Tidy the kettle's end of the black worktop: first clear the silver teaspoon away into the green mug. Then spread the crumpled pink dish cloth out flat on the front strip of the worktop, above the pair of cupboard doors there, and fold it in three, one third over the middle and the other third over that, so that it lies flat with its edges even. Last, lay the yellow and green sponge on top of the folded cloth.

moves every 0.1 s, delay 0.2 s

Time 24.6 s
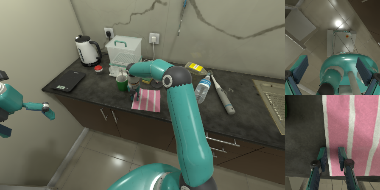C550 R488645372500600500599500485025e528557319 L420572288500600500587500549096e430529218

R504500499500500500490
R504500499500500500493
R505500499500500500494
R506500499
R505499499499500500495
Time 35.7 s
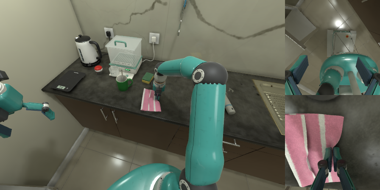C550 R526643373499600500599501487002e551550314 L420572287500600500587500549096e430529218

R491484500501500503500
R489486501
R487489502500500502500
R485492502500500503500
R484495502500500503500
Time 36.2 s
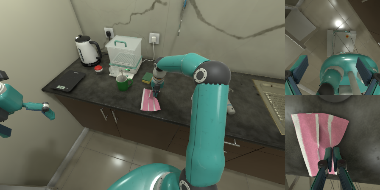C550 R520636374495600501599505486002e549549313 L420572288500600500587500549096e430529218

R484498501500500503500
R484502501
R484505502501500502500
R486508502501500503500
R488510501501500503500
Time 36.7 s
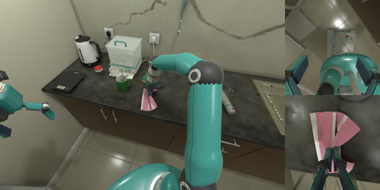C550 R511636375490600501599510486002e546550314 L420572287500600500587500549096e430529218

R491512501501500503500
R493512500500500502510
R496508500500500501505
R498502500500500501515
R499499500
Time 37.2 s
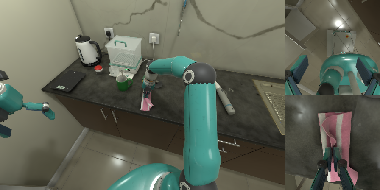C550 R506643376486599502598514487007e544553317 L420572287500600500587500549096e430529218

R498498500
R496498500
R495498500
R493499500
R490499501
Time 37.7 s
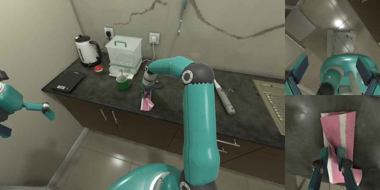C550 R505643376486599502598514487019e543553317 L420572287500600500587500549096e430529218

R489498501
R489495501
R492486500
R496478497500500500525
R501473486500502498500
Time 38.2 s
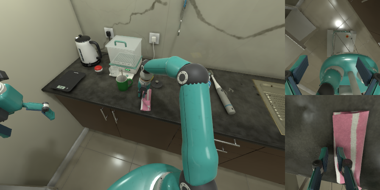C550 R499640376486599502598514487019e540554318 L420572287500600500587500549096e430529218

R505472474499505495540
R508472465499507493540
R509473462499508493540
R509477465498507494540
R507482472498505495531
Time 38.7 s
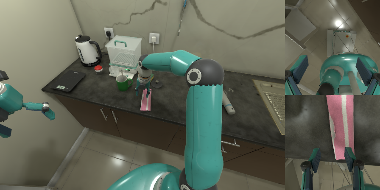C550 R502624360496600502597504476072e543542306 L420572288500600500587500549096e430529218

R504490485
R501496495499501499500
hold
hold
R500499500
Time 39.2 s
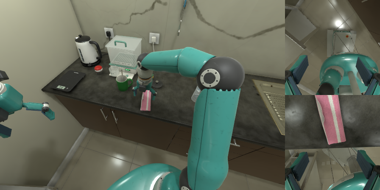C550 R503621355499600500596501472096e545538301 L420572287500600500587500549096e430529218

hold
R502503505500499500478
R506510514500496501500
R509517526500493502460
R512524535501491503460
R513529536501491503460
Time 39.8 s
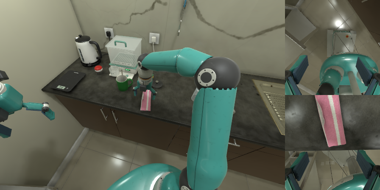C549 R505624359499600500597501476089e544542306 L420572288500600500587500549096e430529218

R512530531501493502460
R508528521501495501460
R503523509501497500467
R500516502501499500483
R500508499
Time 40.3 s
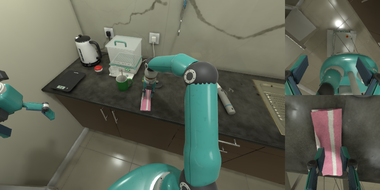C550 R510640375495600500599505489019e543553317 L420572287500600500587500549096e430529218

R499502499501501500511
R497499500
R495499500500500500512
R495499500
R495499500500500500514
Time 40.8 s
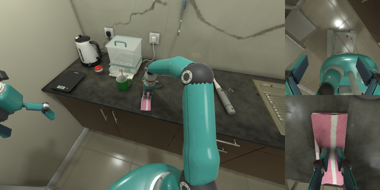C550 R509644375495600501599505489018e543554318 L420572288500600500587500549096e430529218

R495499500
R495499500500500500513
R495500500
R496499500500500500505
R498499500
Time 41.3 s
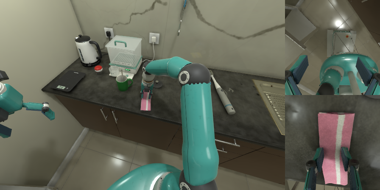C550 R506644375495600501599505489045e541555318 L420572287500600500587500549096e430529218

R499494500
R500484500
R500474496500501500509
R499468489500503500500
R497466478500505499530
